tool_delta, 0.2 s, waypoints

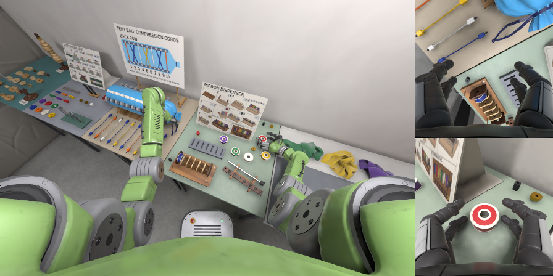R 380 793 505, -41 42 81, 89 0 46, 67, tips 18 -42 146, 18 41 147, -18 41 147, -18 -41 147. L -244 654 482, -6 100 7, 80 0 60, 110, tips 18 63 147, 18 -63 147, -18 -62 147, -18 63 147. Base. Head 0 57. Camera 823, 0 84 54, 100 0 0

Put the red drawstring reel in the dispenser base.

R500500500500500501487t500508500i500489499m500489499r500511499 L500500500500499500499i500500500m500500500r500500500 B500500500 E499500
